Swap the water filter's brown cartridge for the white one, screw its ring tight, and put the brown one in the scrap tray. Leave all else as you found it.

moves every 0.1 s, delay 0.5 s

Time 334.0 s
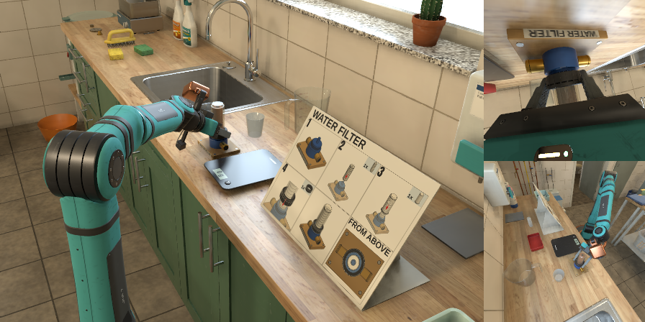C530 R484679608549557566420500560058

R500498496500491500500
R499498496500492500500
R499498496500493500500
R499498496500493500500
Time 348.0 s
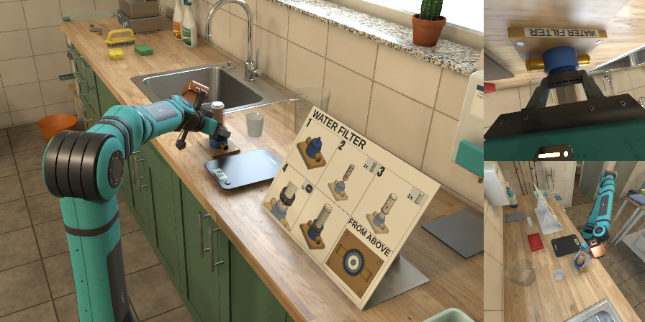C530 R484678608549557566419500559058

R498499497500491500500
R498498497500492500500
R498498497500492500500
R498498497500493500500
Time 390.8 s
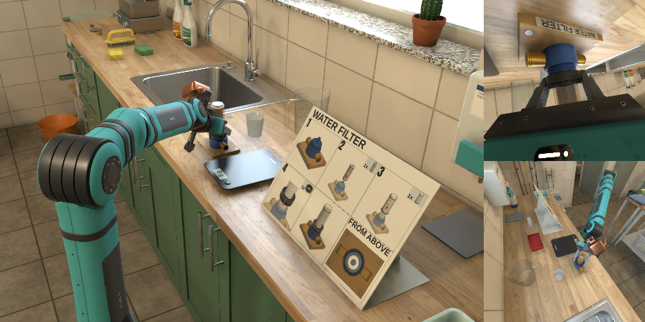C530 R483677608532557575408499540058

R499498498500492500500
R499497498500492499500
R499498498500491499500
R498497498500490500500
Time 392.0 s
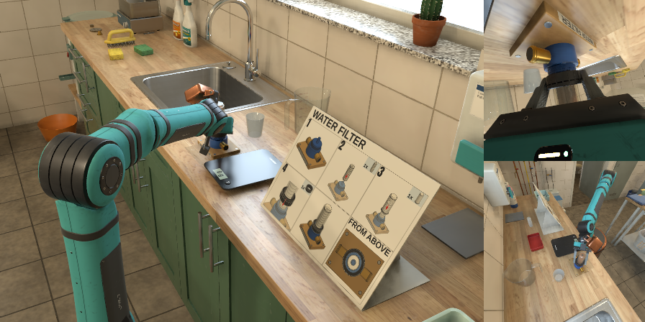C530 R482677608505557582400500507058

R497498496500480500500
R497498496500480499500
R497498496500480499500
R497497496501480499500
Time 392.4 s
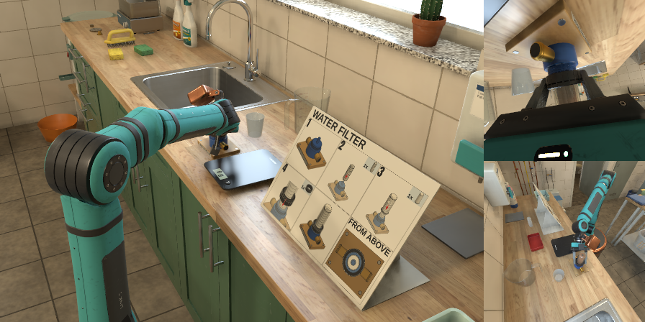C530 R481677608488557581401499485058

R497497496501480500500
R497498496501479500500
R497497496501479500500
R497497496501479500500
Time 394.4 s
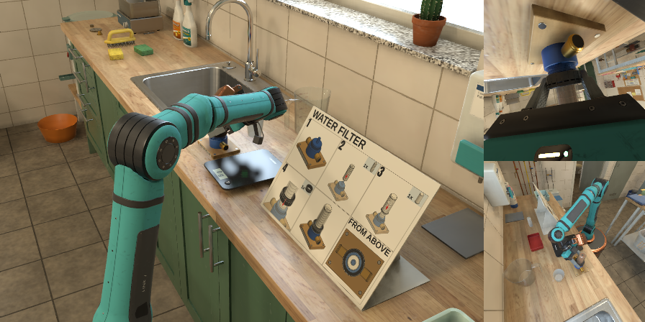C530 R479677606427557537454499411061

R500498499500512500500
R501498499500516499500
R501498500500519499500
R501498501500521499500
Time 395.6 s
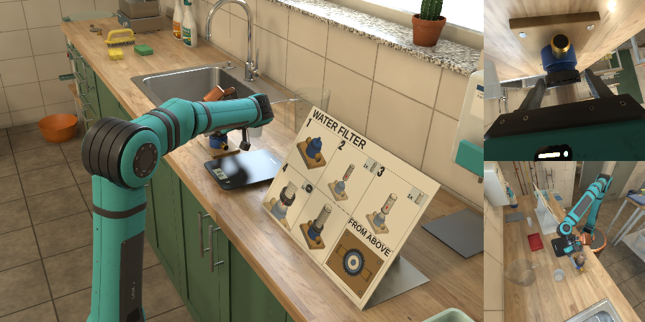C530 R479677607447557563423500436076

R502499500500523500500
R502499499501522500500
R502498498501522499500
R502498498500520499500
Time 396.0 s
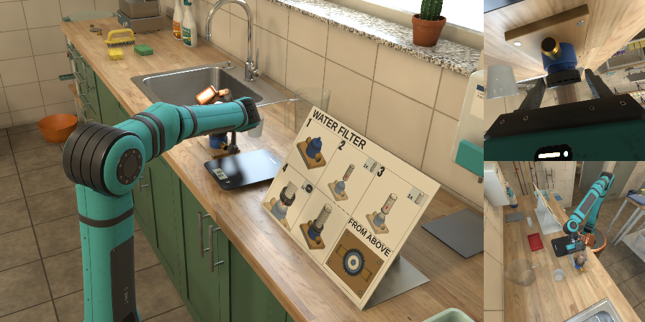C530 R480677608466557575409499459076

R501498499500519499500
R502499499500516500500
R501498499501514500500
R501498499500512500500
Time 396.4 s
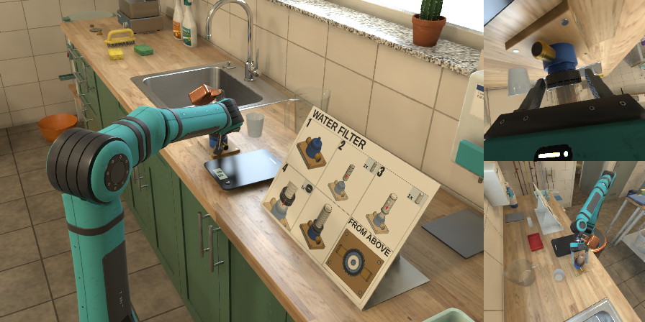C530 R481677608488558581401499486076

R500498499500511500500
R500499499500510500500
R500498498500510500500
R501498498500509500500
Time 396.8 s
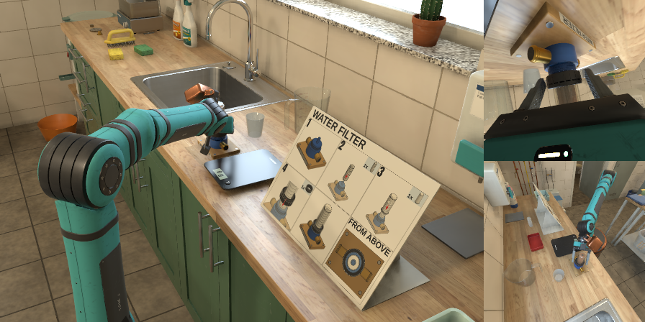C530 R482677608508558581400500510076

R501498498500509499500
R501500499500510500500
R500500499501511500500
R501499499501512500500
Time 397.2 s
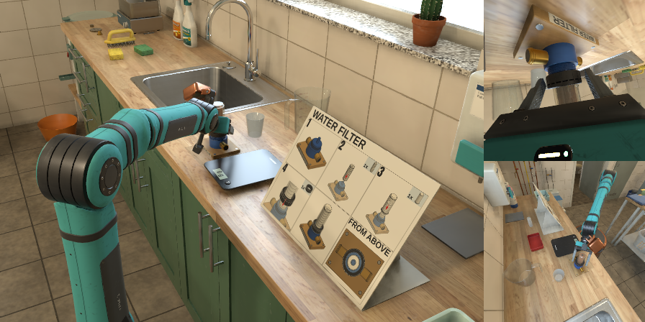C530 R482677608519558579403500524076

R501498498500513499500
R502498498500515500500
R502498498500517500500
R502499497500519500500
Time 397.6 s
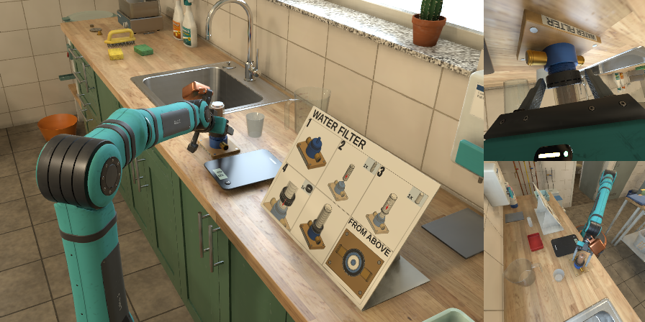C530 R483677608528558576406500535076

R502498497500521499500
R502498497500522499500
R502497497501522500500
R501498496501522500500
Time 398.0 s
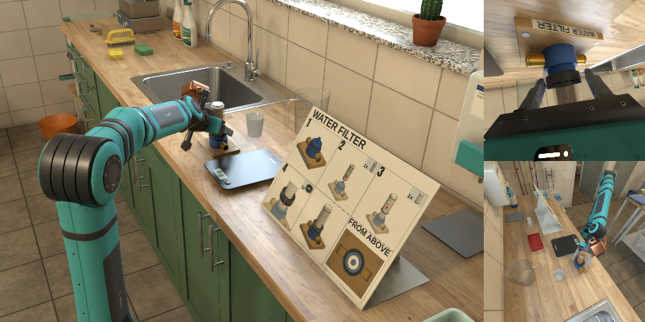C530 R483677608539558572412500547076

R501497496500522500500
R501498496500522499500
R501498497500522499500
R500500497500522500500
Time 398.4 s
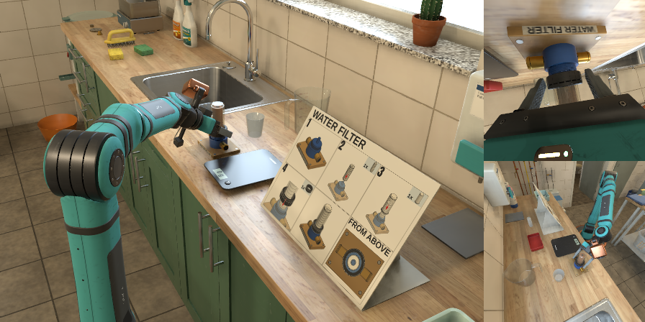C530 R484677607557558559428500569076

R500499497499522500500
R500500496499522500500
R500500496500522500500
R500499496500522500500
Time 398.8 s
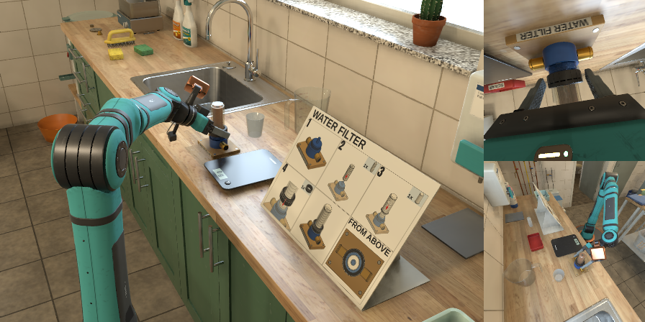C530 R485677606571557542450499586076

R501499496500522500500
R500499496499522500500
R500499496499522500500
R499499497499522499500
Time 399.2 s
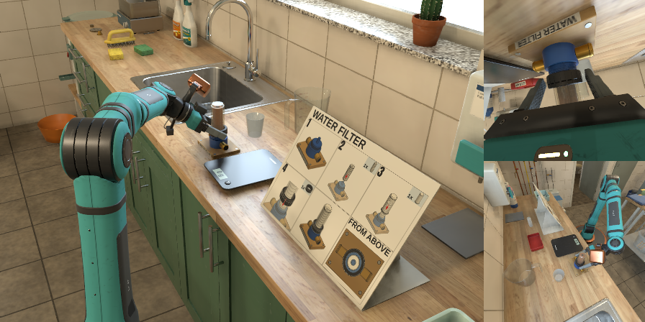C530 R485677606579557521475500597076

R499498497500522499500
R499498497500521500500
R500498497500519500500
R500498497499515500500
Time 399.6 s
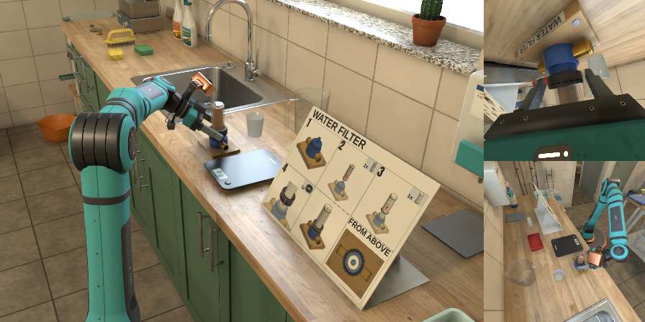C530 R485677605582558502498499600076

R499499498499511500500
R499498498500507500500
hold
hold
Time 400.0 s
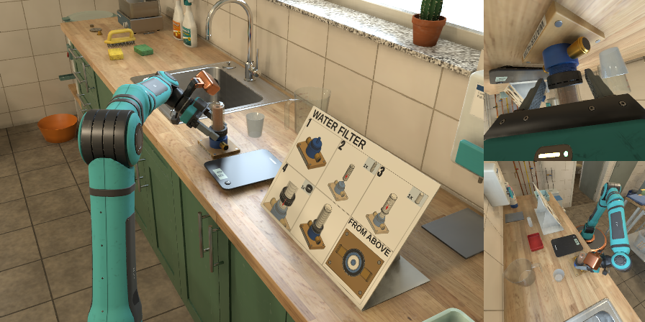C530 R485677604579557477529499596076

hold
R499498498500500500460
R499498498500500500460
R500498498500500500460
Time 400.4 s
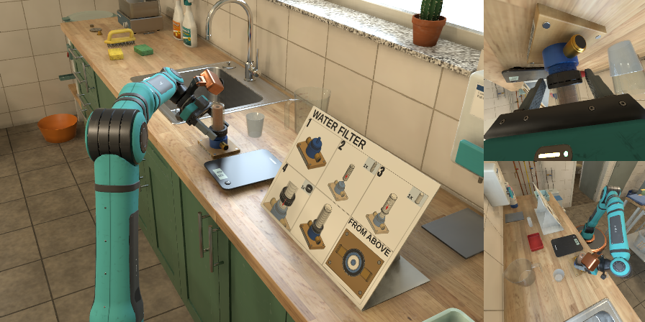C530 R485677604574557465542500591076

R499498498500500500490
R499498498500500500490
R499498498500500500490
hold
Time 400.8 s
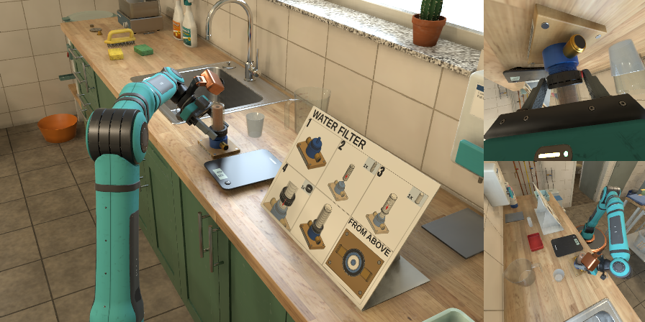C530 R485677603574557464544500590060

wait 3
R500498498500498500500
R500499498500495500500
R501498498500491500500
R501498498500487500500
R501499498500484500500
R501499499500481500500
R500499499500481500500
R500499499500480500500
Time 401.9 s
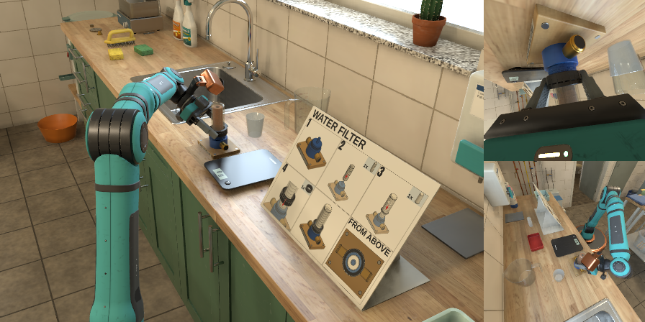C530 R485677604574557465543500590058

R500499499500480500500
R500499500500480500500
R500499500500480500500
R500498500500480500500
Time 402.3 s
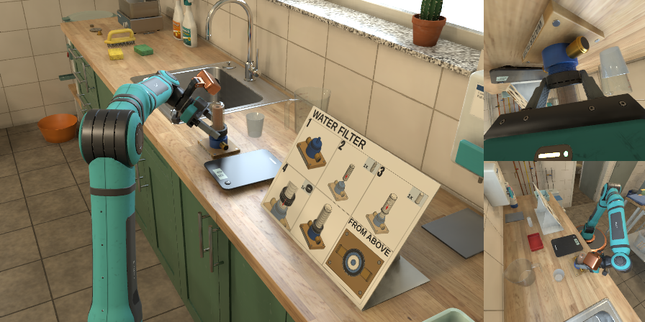C530 R485677604579557478527500596058

R500498500500480500500
R499498500500480500500
R499498500500480500500
R499498500500480500500
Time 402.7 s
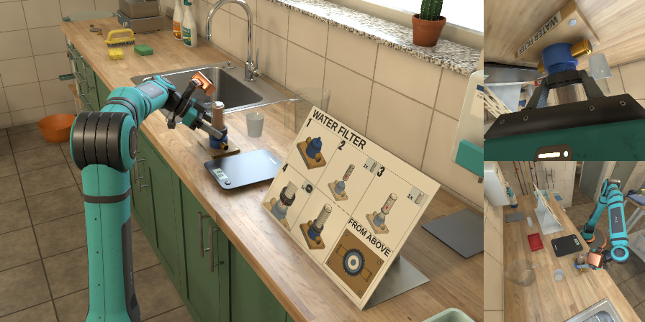C530 R485677605582557499502500600058

R498497500500480500500
R498497500500480500500
R498497500500480500500
R498497499500480500500
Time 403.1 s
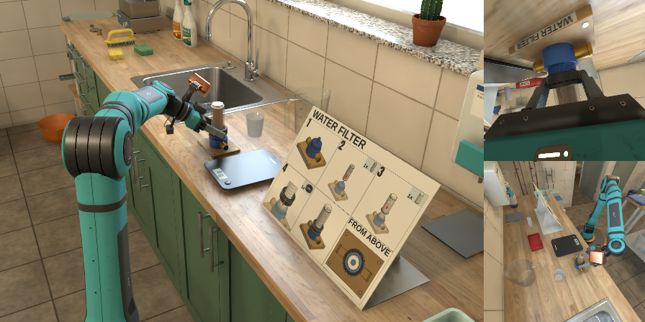C530 R485677606579557521474500597058

R498497499500479500500
R498497499500479500500
R498498499500480500500
R498498499500481500500
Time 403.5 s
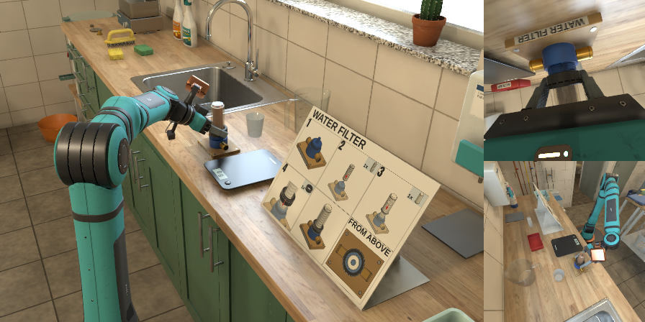C530 R485677606573557538454500589058

R498498499500482500500
R498498499500483500500
R498498498500485500500
R498498498500487500500
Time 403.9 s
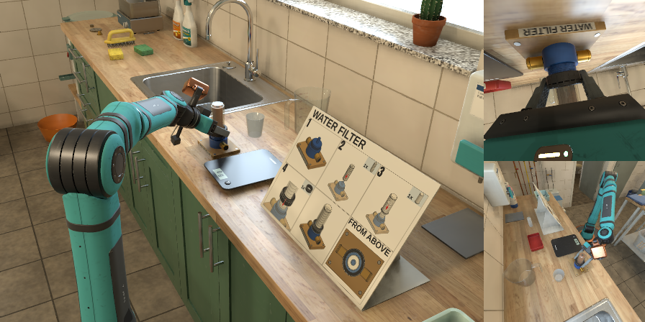C530 R484677607559557558430500571058

R498499498499489500500
R498498498500490500500
R498499498500490500500
R498498498500491500500
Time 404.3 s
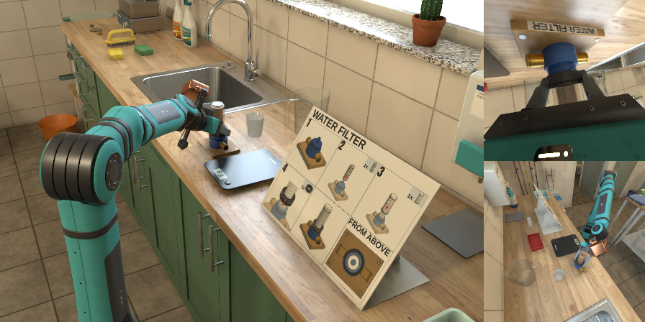C530 R483677608544557569416500553058

R498498498500492500500
R498498498500492500500
R498498498500492500500
R498498498500492500500
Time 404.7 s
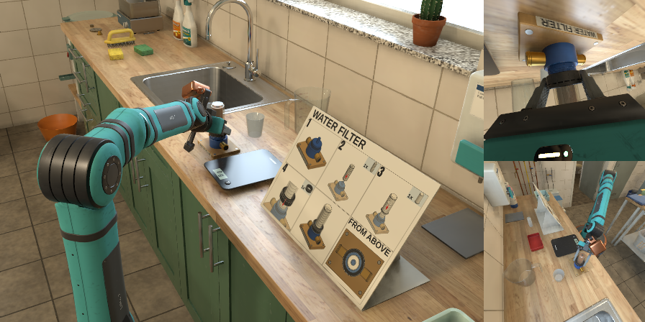C530 R483677608533557575408500540058

R498498497500492500500
R498498498500492500500
R498498498499491500500
R498497498500490500500
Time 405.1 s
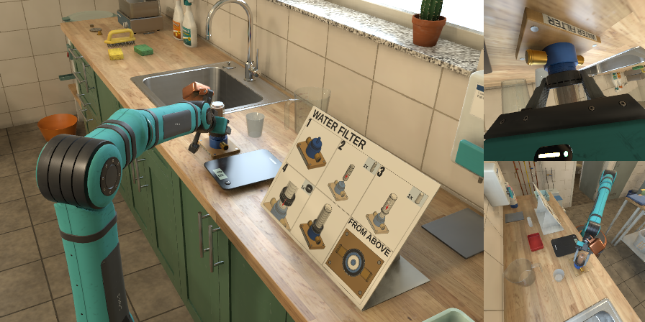C530 R483677608524557578405500530058

R498497498500489500500
R498497498500488500500
R498497498500486500500
R498497498500483500500
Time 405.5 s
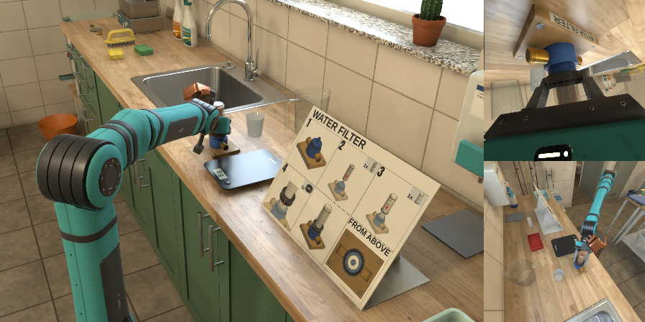C530 R482677608516557580402500520058

R497497498500481500500
R497497498500480500500
R497496498500480500500
R497496498500480500500
